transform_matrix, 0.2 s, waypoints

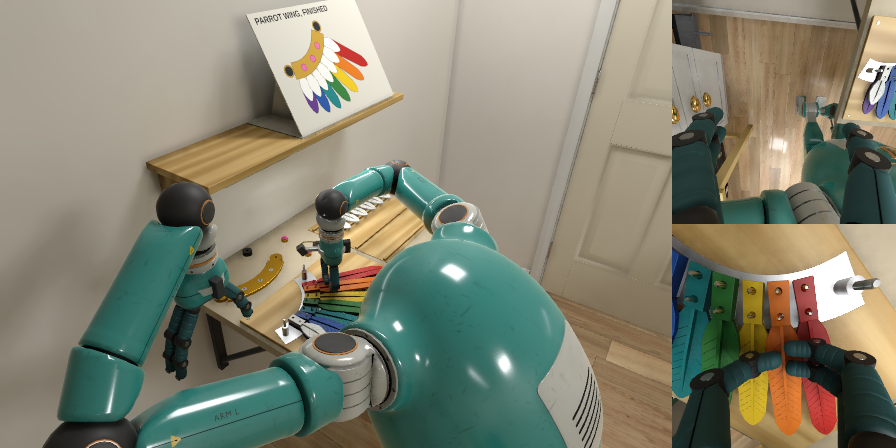R 371 -126 21, 1 2 -100, 71 -71 -1, 2, tips 0 -11 130, 12 8 131, -12 8 131. L 299 289 235, 0 0 -100, 0 -100 0, 126, tips 0 75 145, 12 -74 147, -12 -74 147. Base. Camera -172 605 774, 50 -69 -53, -82 -58 -2
right matrix: 0.706 0.708 0.006 0.371 0.708 -0.706 0.020 -0.126 0.018 -0.010 -1.000 0.021; gripper: 0.002; thumb: 0.000 -0.011 0.130; index: 0.012 0.008 0.131; middle: -0.012 0.008 0.131
left matrix: 1.000 0.002 0.002 0.299 0.002 -1.000 -0.002 0.289 0.002 0.002 -1.000 0.235; gripper: 0.126; thumb: 0.000 0.075 0.145; index: 0.012 -0.074 0.147; middle: -0.012 -0.074 0.147
base: 0.000 0.000 0.000

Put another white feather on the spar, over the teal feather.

right matrix: 0.702 0.713 0.006 0.374 0.712 -0.702 0.016 -0.130 0.015 -0.007 -1.000 0.025; gripper: 0.009; thumb: 0.000 -0.014 0.130; index: 0.012 0.013 0.131; middle: -0.012 0.012 0.131
left matrix: 1.000 0.002 0.000 0.299 0.002 -1.000 -0.001 0.288 0.000 0.001 -1.000 0.235
base: -0.001 0.000 0.000
